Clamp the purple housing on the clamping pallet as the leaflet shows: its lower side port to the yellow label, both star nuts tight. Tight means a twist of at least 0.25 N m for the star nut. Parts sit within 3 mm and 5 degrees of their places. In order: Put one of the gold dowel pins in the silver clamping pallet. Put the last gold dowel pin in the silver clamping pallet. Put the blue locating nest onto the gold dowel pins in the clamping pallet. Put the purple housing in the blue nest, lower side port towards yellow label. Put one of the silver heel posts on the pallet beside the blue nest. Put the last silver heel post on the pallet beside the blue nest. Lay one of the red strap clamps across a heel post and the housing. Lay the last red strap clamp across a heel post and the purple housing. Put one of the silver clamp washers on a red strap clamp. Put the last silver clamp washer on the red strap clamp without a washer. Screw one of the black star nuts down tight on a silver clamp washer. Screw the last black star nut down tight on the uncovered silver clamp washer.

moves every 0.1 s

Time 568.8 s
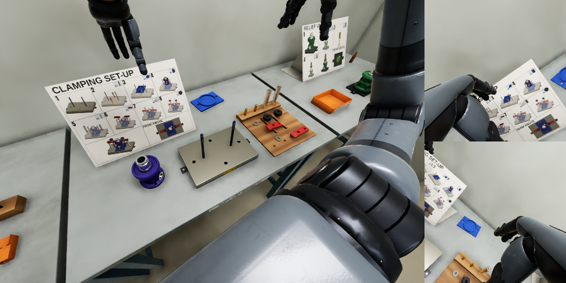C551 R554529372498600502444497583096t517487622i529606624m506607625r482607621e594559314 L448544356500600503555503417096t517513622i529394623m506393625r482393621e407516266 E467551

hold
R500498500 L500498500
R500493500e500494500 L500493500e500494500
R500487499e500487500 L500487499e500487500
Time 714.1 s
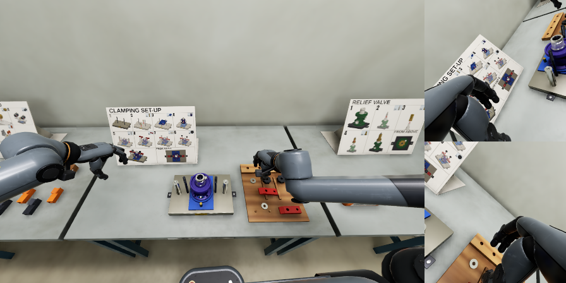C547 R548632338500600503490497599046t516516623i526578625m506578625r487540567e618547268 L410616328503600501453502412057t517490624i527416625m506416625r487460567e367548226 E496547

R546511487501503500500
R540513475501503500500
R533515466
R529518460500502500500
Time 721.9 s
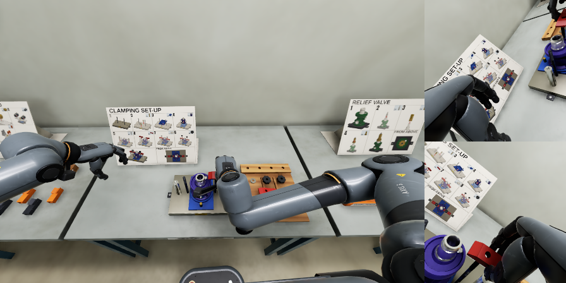C547 R504625330497597525500475597022t516526623i525565625m506565624r486542556e595576294 L409616328503600501453502412057t517490624i527416625m506416625r487460567e367548227 E496547

hold
hold
R499503500501499500500
R499507500502499500500
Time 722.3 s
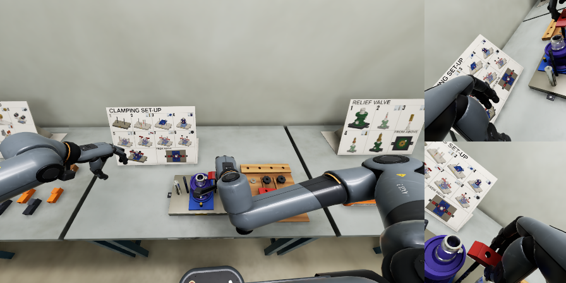C547 R504625330497597525499475597022t516526623i525565625m506565624r486542556e595576294 L410616328503600501453502412057t517490624i527416625m506416625r487460567e367548226 E496547

R500507500
R500503500
R499502500
R500501501e500497502
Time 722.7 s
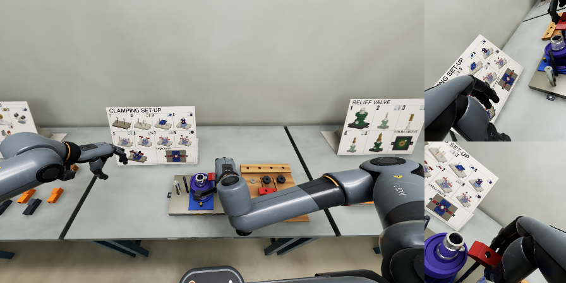C547 R504628330497596526499473596022t516526623i525565625m506565624r486542556e595578294 L410616328503600501453502412057t517490624i527416625m506416625r487460567e367548226 E496547

R500500502
R500500503
R500500503499500500500
R500500503498500500500
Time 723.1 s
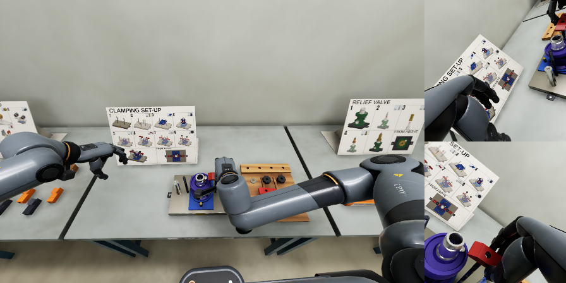C547 R504628331497597526499474597022t516526623i525564625m506565624r486542556e595577295 L410616328503600501453502412057t517490624i527416625m506416625r487460567e367548227 E496547

R500501503494500500500
R500502503490500500500
R501502503489500500500
R501502502490501500500
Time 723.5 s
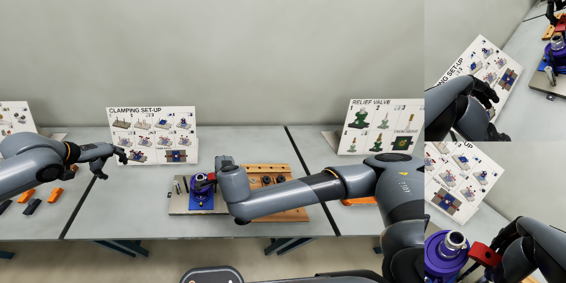C547 R504629332497599513499487599022t515526623i525564625m506565624r486542556e595575295 L410616328503600501453502412057t517490624i527416625m506416625r487460567e367548226 E496547

R501503501493501500500t505526492r500501500
R500504500496500500500
hold
hold
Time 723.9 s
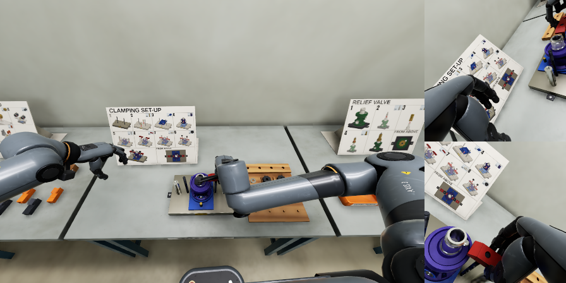C547 R504631332497600506499494600022t516526623i525564625m506565624r486543556e595575295 L410616328503600501453502412057t517490624i527416625m506416625r487460567e367548226 E496547

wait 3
R500500499
hold
R500499499
hold
R499499500
R499500500
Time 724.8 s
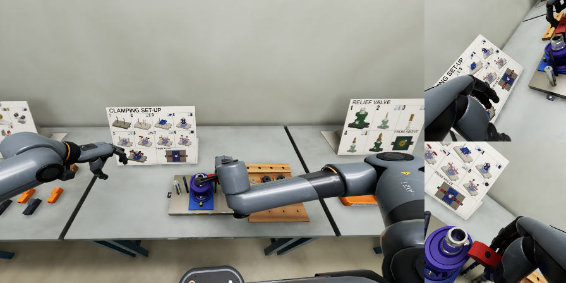C547 R504631332497600506499494600022t516526623i525564625m506565624r486543556e595575295 L410616328503600501453502412057t517490624i527416625m506416625r487460567e367548226 E496547

R500503499
R499507499e499500501
R499509500
R499508500
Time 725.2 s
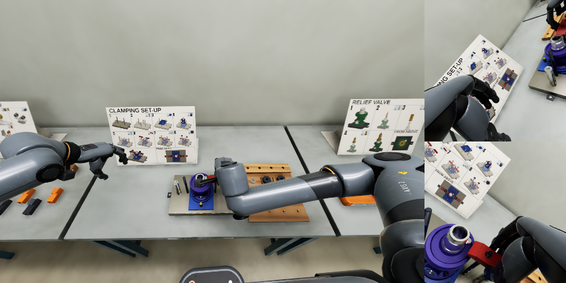C547 R504634332497600506499494600022t516526623i525564625m506565624r486543556e594575295 L410616328503600501453502412057t517490624i527416625m506416625r487460567e367548226 E496547

R500506499
R500503500
R500503500
R499504499
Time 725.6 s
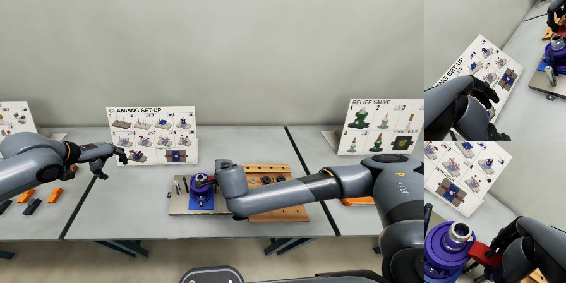C547 R504636332497600506499494600022t516526623i525565625m506565624r486543556e594576295 L410616328503600501453502412057t517490624i527416625m506416625r487460567e367548226 E496547

hold
hold
hold
R500502500
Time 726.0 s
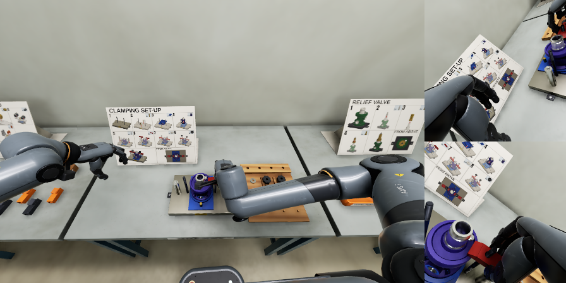C547 R504637332497600506499494600022t516526623i525564625m506565624r486543556e594577295 L410616328503600501453502412057t517490624i527416625m506416625r487460567e367548226 E496547

R500504500
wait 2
Rt503520494i499489496m500492497
Rt501507499i500496499m500497499
Rt500499500i500501500m500501500
R500501500t500499500i500501500m500501500
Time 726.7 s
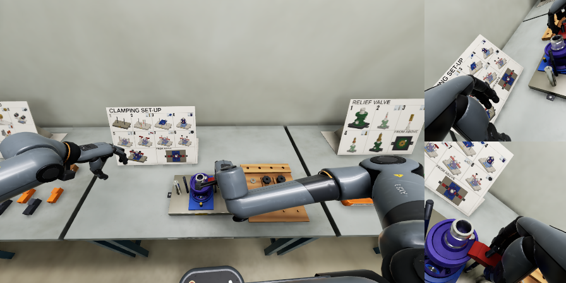C547 R504638332497600506499494600024t516525624i525566625m506566624r486543556e594577295 L410616328503600501453502412057t517490624i527416625m506416625r487460567e367548226 E496547

Rt500498500i500502500m500502500
Rt500498500i500502500m500502500
Rt500495500i501507500m500506500r500499502
Rt501491500i501511500m500510500r500499505
